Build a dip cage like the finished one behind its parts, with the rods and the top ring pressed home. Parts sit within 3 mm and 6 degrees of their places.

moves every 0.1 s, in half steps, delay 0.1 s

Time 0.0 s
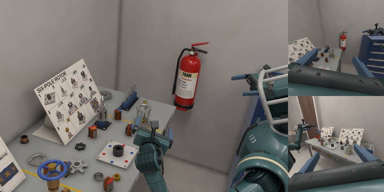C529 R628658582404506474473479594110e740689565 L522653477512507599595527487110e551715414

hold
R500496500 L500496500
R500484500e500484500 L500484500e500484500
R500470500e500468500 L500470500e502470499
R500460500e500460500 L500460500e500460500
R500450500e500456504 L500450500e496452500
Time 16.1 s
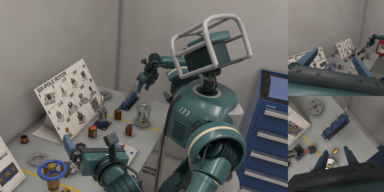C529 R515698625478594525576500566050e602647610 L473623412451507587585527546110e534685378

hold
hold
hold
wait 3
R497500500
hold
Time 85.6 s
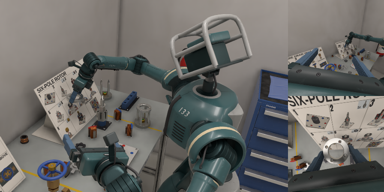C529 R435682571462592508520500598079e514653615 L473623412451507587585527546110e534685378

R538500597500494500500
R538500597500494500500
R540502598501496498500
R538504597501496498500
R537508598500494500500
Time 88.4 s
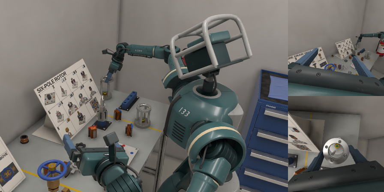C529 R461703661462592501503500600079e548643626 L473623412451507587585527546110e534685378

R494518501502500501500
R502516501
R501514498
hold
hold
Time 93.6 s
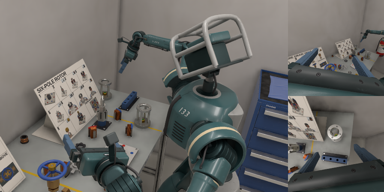C529 R481682660458591501503500600110e571635623 L473623412451507587585527546110e534685378

hold
hold
hold
hold
hold
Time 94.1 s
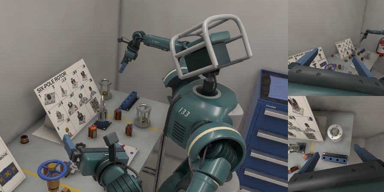C529 R481682660458591501503500600110e571635623 L473623412451507587585527546110e534685378

hold
hold
hold
hold
hold
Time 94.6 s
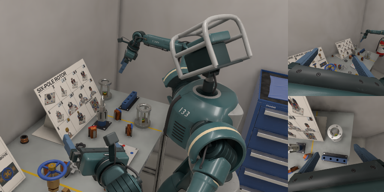C529 R481682660458591501503500600110e571635623 L473623412451507587585527546110e534685378

done
